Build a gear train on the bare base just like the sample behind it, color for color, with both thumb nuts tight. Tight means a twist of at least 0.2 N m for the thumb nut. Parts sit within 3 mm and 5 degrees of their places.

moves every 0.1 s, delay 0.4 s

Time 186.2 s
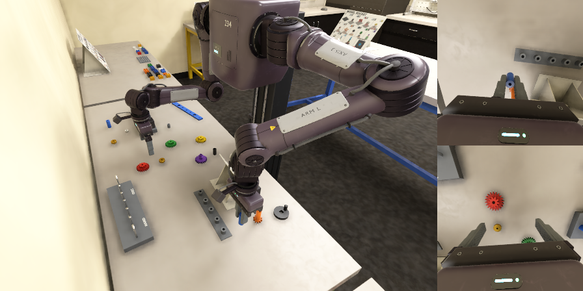C537 R426661456500600500451500587110e494621512 L515654362499600500451500587017e580549355

L460492502
L460492502
L460492501
L460493500e460498498
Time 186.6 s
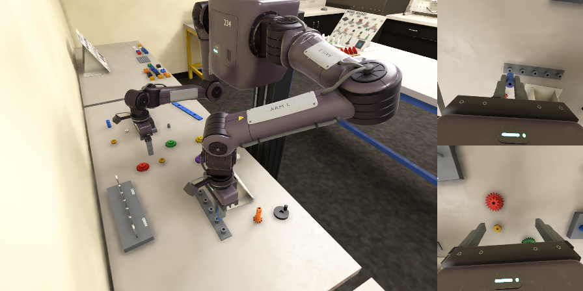C537 R426661456500600500451500587110e494620512 L500651362500600500451500587017e567549350

L461493501e460497500
L461493502
L461493503
L461493502
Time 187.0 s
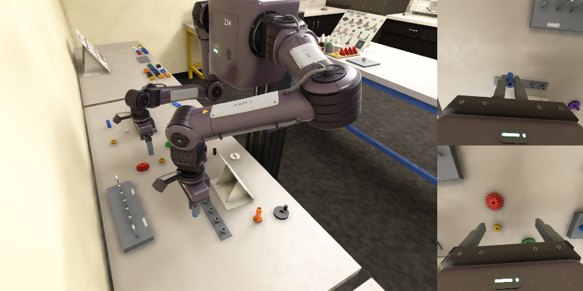C537 R426661456500600500451500587110e494620512 L479647362500600500451500587017e546549347

L461494501
L462494499
L466496496
L471499493e471499512
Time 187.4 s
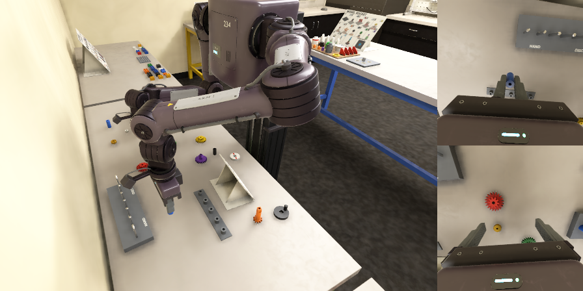C537 R426661456500600500451500587110e494621512 L463645363500600500451500587017e533549348

L477502492e474499511
Re498499499 L481502493
L487501494
L491500496
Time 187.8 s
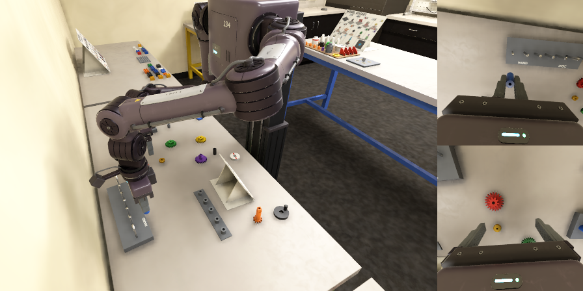C537 R426661456500600500451500587110e494621512 L447643361500600501451500587017e518550353

L497501499
hold
L501499501
hold
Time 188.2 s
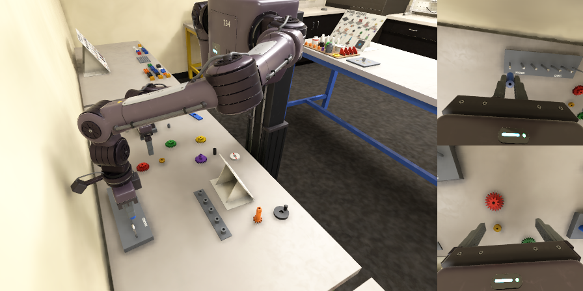C537 R426661456500600500451500587110e494621512 L439645357500600500451500587017e508549358

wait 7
L500500501
L500502501
L501504501
L501504501
L501503500
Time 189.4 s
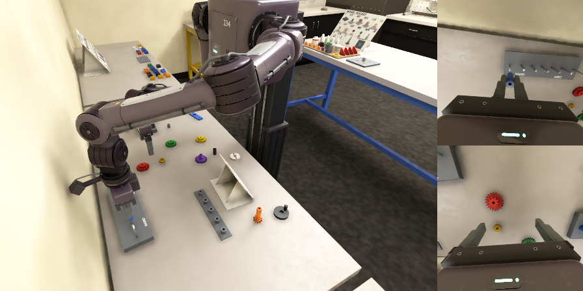C537 R426661456500600500451500587110e494621512 L439645357500600500451500587017e508549358

L500503500
L500504501
L501504501
L501504501
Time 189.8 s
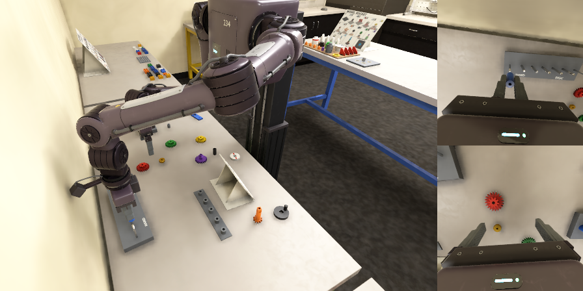C537 R426661456500600500451500587110e494621512 L438647357500600500451500587017e508550358

L501504501
L501504502
L501503502
L501502501
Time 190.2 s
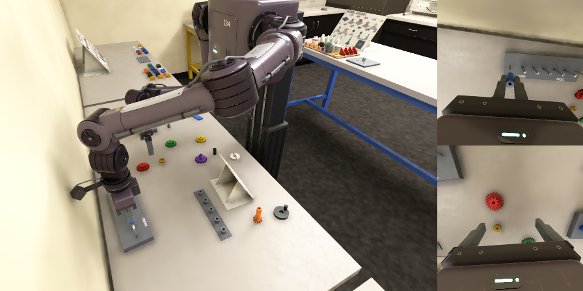C537 R426661456500600500451500587110e494621512 L438649357500600500451500587017e507551358

L500502501
hold
L501501501
L501501501
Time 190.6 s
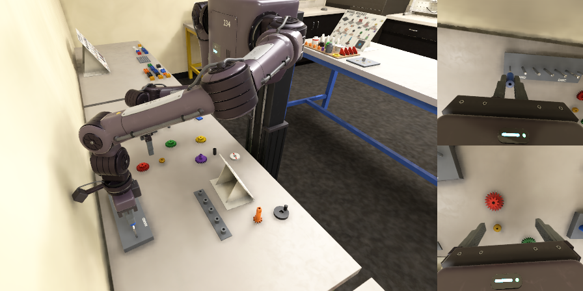C537 R426661456500600500451500587110e494621512 L438651357500600500451500587017e507552359

L501501501
L501501501
L501502501
hold
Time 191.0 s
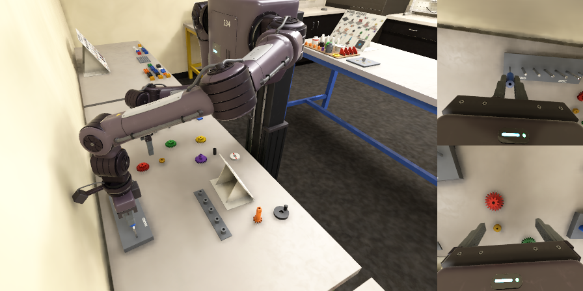C537 R426661456500600500451500587110e494621512 L438652357500600500451500587017e507553359

L501501502
L501502502
L501503501
L500504501
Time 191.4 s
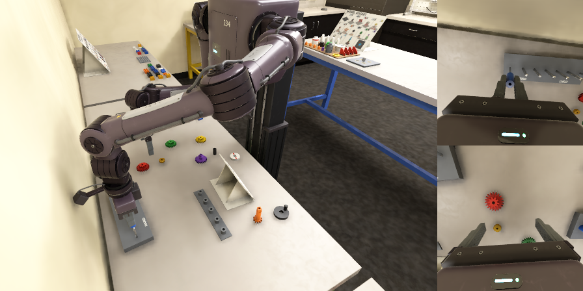C537 R426661456500600500451500587110e494621512 L438653357500600500451500587017e506553359

L500504501
L501504501
L501504501
L501504501
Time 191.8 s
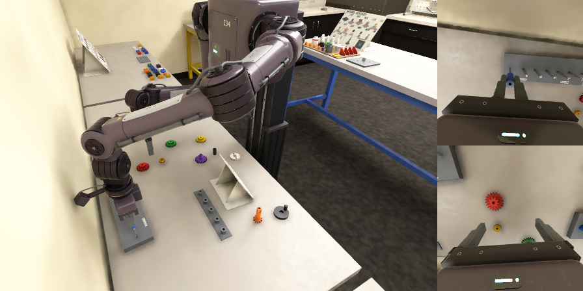C537 R426661456500600500451500587110e494621512 L438655357500600500451500587017e506555360

L501504502
L501504502
L501504501
L501504501
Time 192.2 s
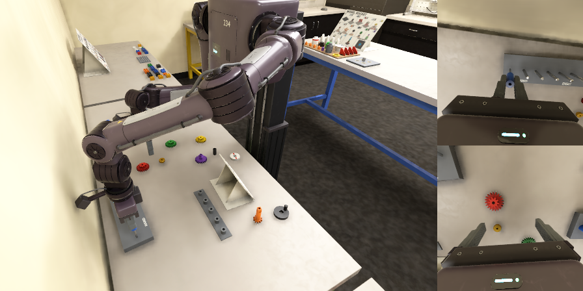C537 R426661456500600500451500587110e494621512 L438657357500600500451500587017e506556360

L500504501
L500504501
L501504502
L501505501
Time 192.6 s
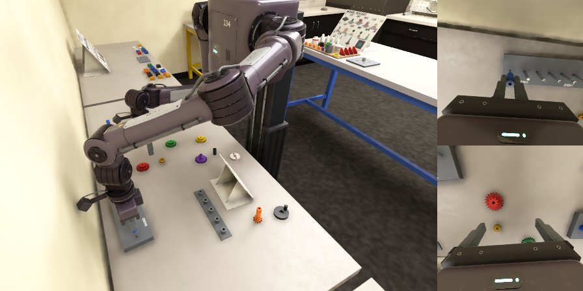C537 R426661456500600500451500587110e494621512 L438659357500600500451500587017e505557360

L501505501
L501504501
L501504502
L501504502
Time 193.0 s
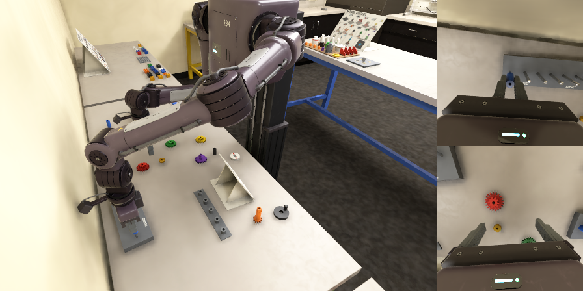C537 R426661456500600500451500587110e494621512 L438662357500600500451500587017e505558361

L500504501
L500504501
L501504501
L501504501
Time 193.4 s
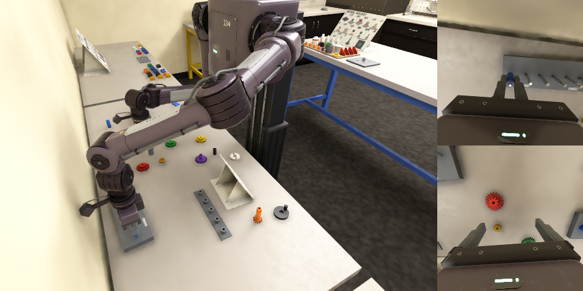C537 R426661456500600500451500587110e494621512 L438664357500600500451500587017e504559362

L501502501
L501501501
L501501501
L501501501
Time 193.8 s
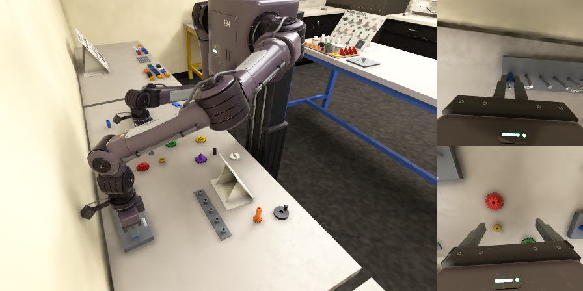C537 R426661456500600500451500587110e494621512 L438667357500600500451500587017e503561363

L501501501
L501501502
L501502502
hold
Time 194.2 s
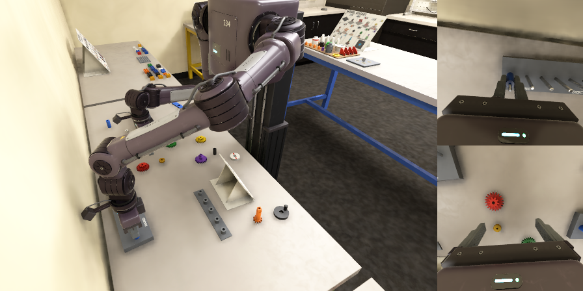C537 R426661456500600500451500587110e494621512 L438668357500600500451500587017e503562363

L501499501
hold
hold
hold
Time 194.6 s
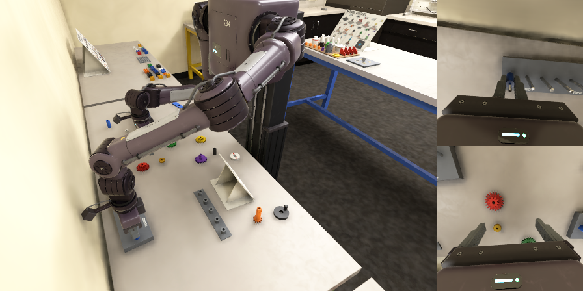C537 R426661456500600500451500587110e494621512 L438668357500600500451500587017e503562363

hold
hold
L501499502500500500515
L501499502500500500512
L501499501
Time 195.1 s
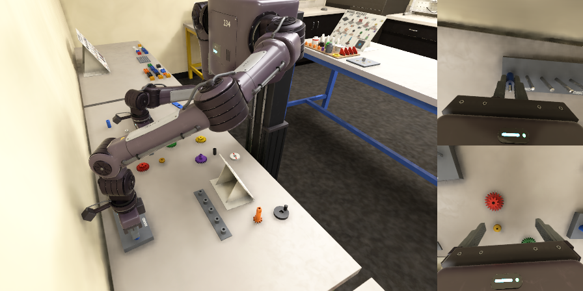C537 R426661456500600500451500587110e494621512 L438668357500600500451500587017e503562363

hold
hold
hold
hold
hold
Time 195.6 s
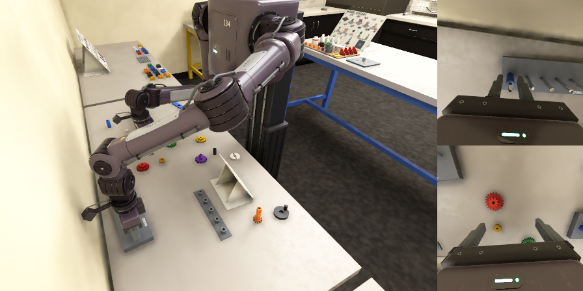C537 R426661456500600500451500587110e494621512 L438668357500600500451500587032e503562363

hold
L501494501
L501488501
L501482501
L502477502
L505471502
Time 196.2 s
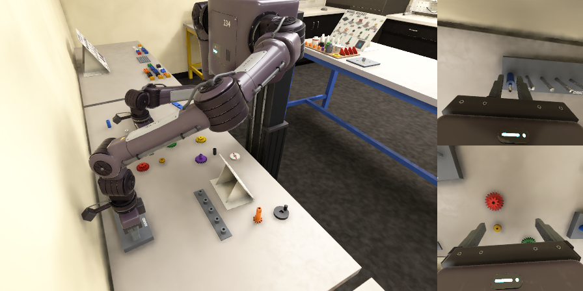C537 R426661456500600500451500587110e494621512 L438667357500600500451500587029e504562363

L510470503500501500500
L524478506500502500500
L538488509500503500500e532491483
L545496511500504500500e537493484
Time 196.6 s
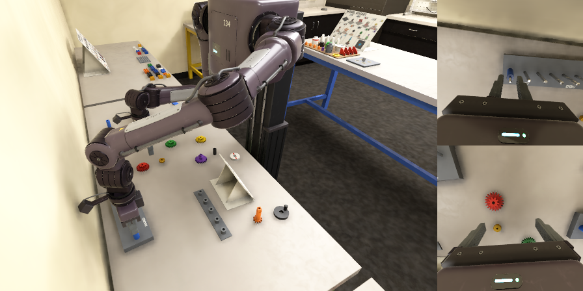C537 R426661456500600500451500587110e494621512 L439657357499600500451500587029e507557359

L547500511500504500504
L547501511500504499500
L546501511500504499500
L546501511500504500500
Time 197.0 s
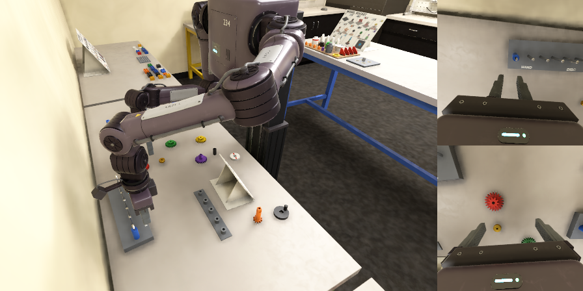C537 R426661456500600500451500587110e494620512 L453651360499600500455500589029e521552352

L545501511501504500500
L545500511501504500500
L546500511500504500500
L547500511500504499500
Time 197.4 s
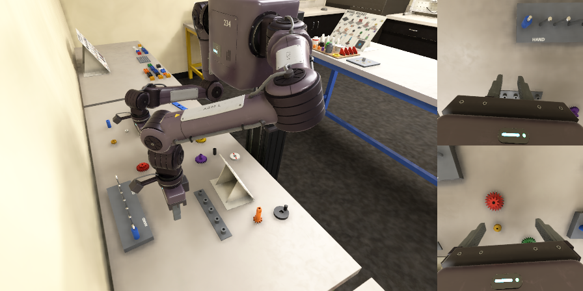C537 R426661456500600500451500587110e494621512 L472652364499600500460500592033e535552348

L546501511500504499500
L546501511500504500500
L546501511500504500500
L546500510500504500500
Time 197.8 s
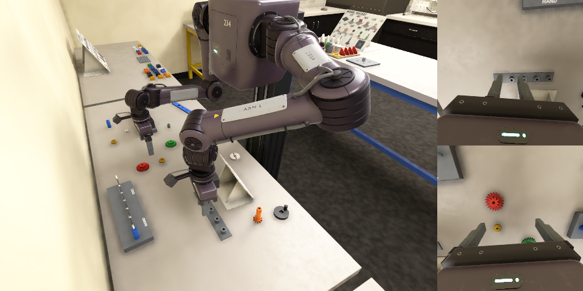C537 R426661456500600500451500587110e494621512 L492652368499600500466499594033e554551348

L545501510500504500504
L545504511500504499500e541493525
L542508510500503499500
L528518508500502500500
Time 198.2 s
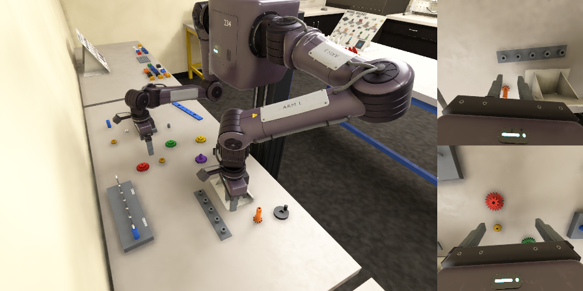C537 R426661456500600500451500587110e494621512 L513653372499600500472499596033e574550352

L516528505500501500504
L506528501500501500497
L502523501
L501517501
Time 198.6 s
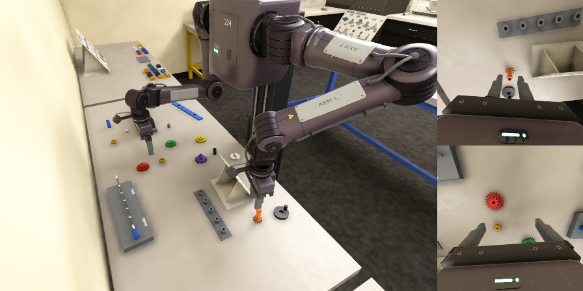C537 R426661456500600500451500587110e494620512 L533658376499600500477500597037e593546363

L501511502
L501505502
L500501501
hold
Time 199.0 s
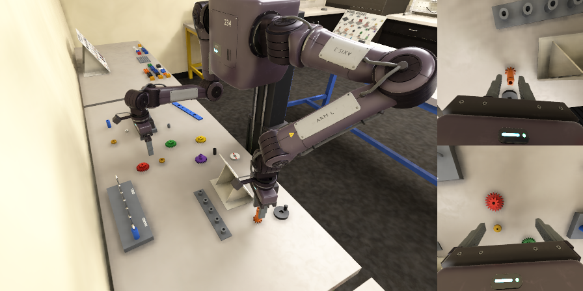C537 R426661456500600500451500587110e493620512 L534669376500600501478499598034e588547359

hold
hold
hold
L500499501499500500466
hold
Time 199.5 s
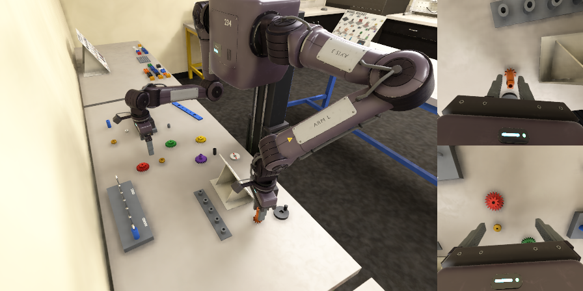C537 R426661456500600500451500587110e494620512 L534670376500600501478499598034e586548358

hold
hold
hold
hold
hold
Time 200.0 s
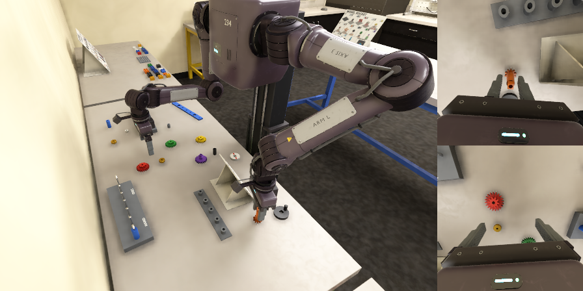C537 R426661456500600500451500587110e494620512 L534670376500600500478500598034e586548358

hold
hold
hold
L501495502
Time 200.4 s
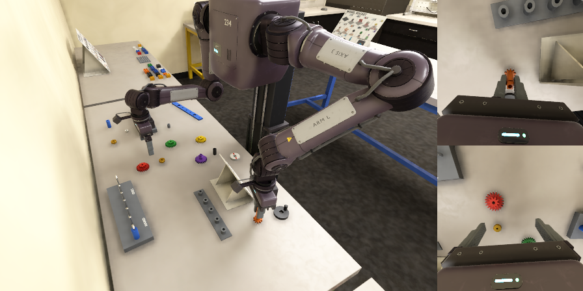C537 R426661456500600500451500587110e494620512 L534670376500600500478500598016e586548358

L501490502
L500485501
L500481501
L497477501500499500500
L491475501
L479479501500498500500
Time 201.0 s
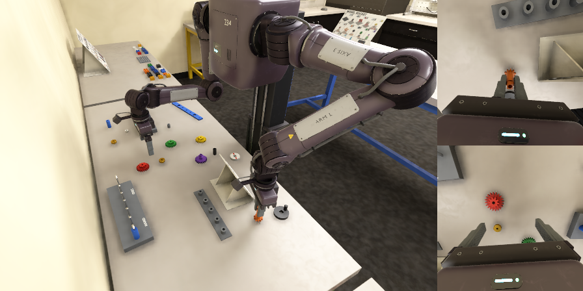C537 R426661456500600500451500587110e494620512 L534666376499600500478500598016e589547360

L468486500500497500500
L462492499500497499500
L461495499500496499500
L461495499500496500500
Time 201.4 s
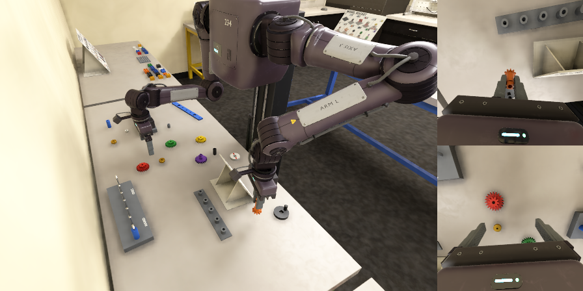C537 R426661456500600500451500587110e493620512 L529656376499600500476500597016e591546361

L462495500500497501500
L462495500500497500500
L461495499500496500500
L461495499500496500500
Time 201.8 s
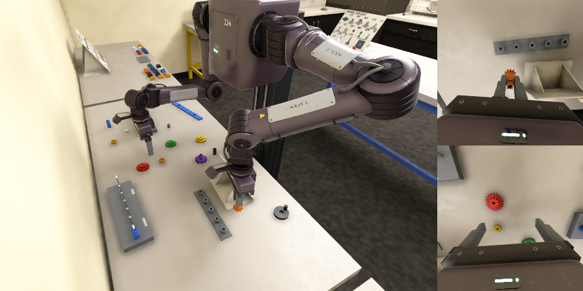C537 R426661456500600500451500587110e493620512 L514654375500600500471500596016e578549354

L461495499500496500500
L461495499500496501500
L462495500500497501500
L463495500499497500500
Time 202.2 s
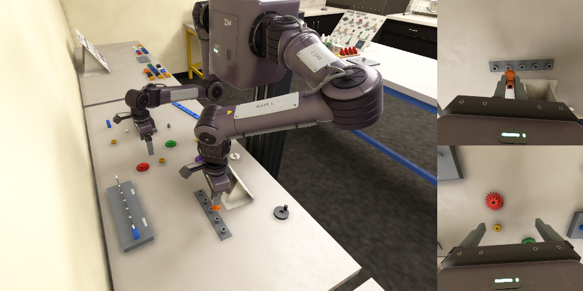C537 R426661456500600500451500587110e494620512 L494652375500600500465500594016e556552348

L461495500499496500500
L461495500500496500500
L461495500500497501500e464498507
L462495499500497501500
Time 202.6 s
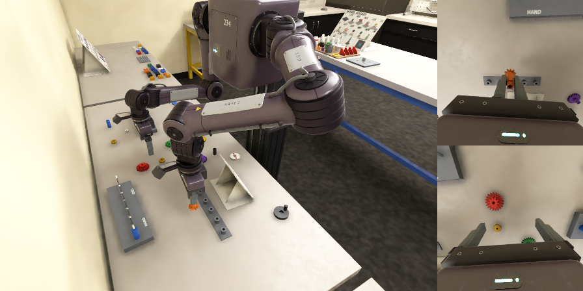C537 R426661456500600500451500587110e494620512 L477650374500600500460500592016e540553348

L462495499500496500500
L462496497499496500500
L463498494
L468500492500499501500
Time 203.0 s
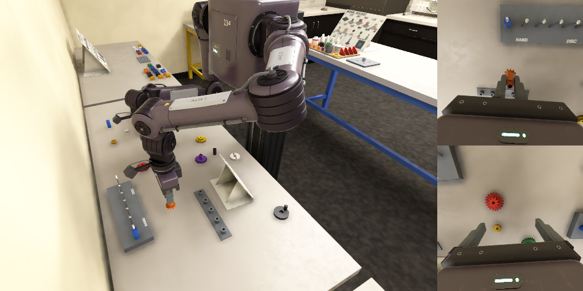C537 R426661456500600500451500587110e494621512 L459649373499600501455499589016e524553351

L473501491500499501500
L479501491
L484501493
L488501494
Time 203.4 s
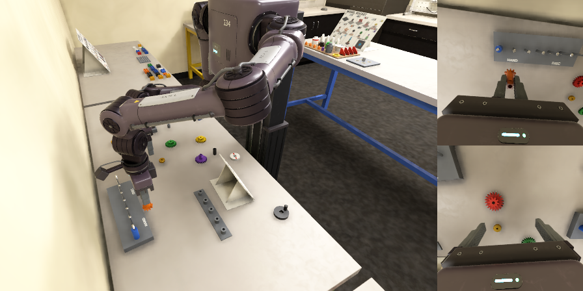C537 R426661456500600500451500587110e494621512 L443648371500600500452499587016e511554356

L492501496
L496500499
hold
hold
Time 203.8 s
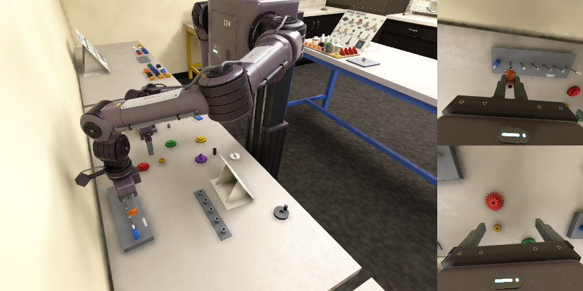C537 R426661456500600500451500587110e494621512 L434649367499600500451499587016e504555361

hold
hold
hold
hold
hold
